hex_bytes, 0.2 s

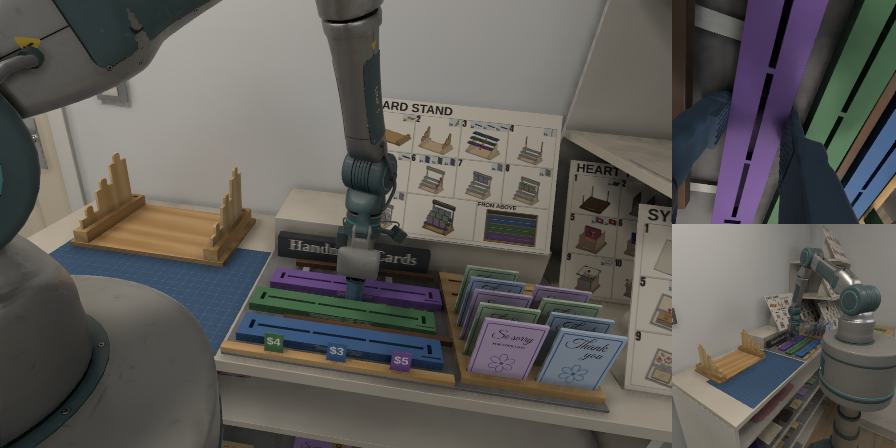R 72 456 610, -1 100 -8, -12 -8 -99, 51. Base. Camera 478, 4 45 89, 100 -8 0

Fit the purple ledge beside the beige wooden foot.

7BD8136F67FA7FD8018D2800800800
